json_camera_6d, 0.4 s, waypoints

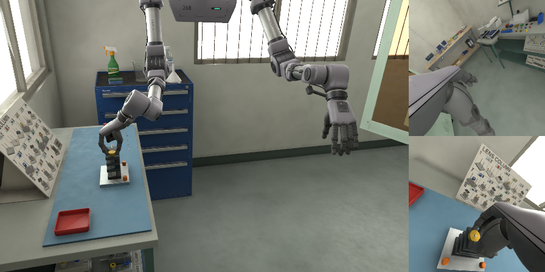R -351 59 1221, -2 92 40, -100 -4 5, 19, tips 14 28 124, 22 64 125, 5 61 124, -12 43 56, -28 40 51. L 408 23 1038, -3 91 41, 0 -41 91, 96, tips 15 12 123, 26 -105 124, 5 -106 125, -16 -106 122, -40 -102 103. Base. Camera 703, 3 -91 -41
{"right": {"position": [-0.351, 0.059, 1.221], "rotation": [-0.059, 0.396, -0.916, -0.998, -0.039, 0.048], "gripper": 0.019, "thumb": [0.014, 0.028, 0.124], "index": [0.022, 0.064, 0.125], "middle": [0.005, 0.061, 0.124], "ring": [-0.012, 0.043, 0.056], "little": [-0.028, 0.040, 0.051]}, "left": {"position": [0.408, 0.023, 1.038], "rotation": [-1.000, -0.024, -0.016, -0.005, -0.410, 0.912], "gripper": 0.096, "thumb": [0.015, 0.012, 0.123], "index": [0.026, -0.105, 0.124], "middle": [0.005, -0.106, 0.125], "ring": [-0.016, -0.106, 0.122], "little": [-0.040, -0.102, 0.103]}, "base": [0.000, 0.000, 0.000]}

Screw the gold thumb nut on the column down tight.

{"right": {"position": [-0.351, 0.059, 1.219], "rotation": [-0.787, 0.229, -0.573, -0.616, -0.335, 0.713], "gripper": 0.005, "thumb": [0.018, 0.041, 0.121], "index": [0.021, 0.058, 0.123], "middle": [0.005, 0.059, 0.123], "ring": [-0.012, 0.043, 0.056], "little": [-0.027, 0.040, 0.051]}, "left": {"position": [0.408, 0.023, 1.038], "rotation": [-1.000, -0.025, -0.016, -0.004, -0.410, 0.912], "gripper": 0.096, "thumb": [0.015, 0.012, 0.123], "index": [0.026, -0.105, 0.124], "middle": [0.005, -0.106, 0.125], "ring": [-0.016, -0.106, 0.122], "little": [-0.040, -0.102, 0.103]}, "base": [0.000, 0.000, 0.000]}
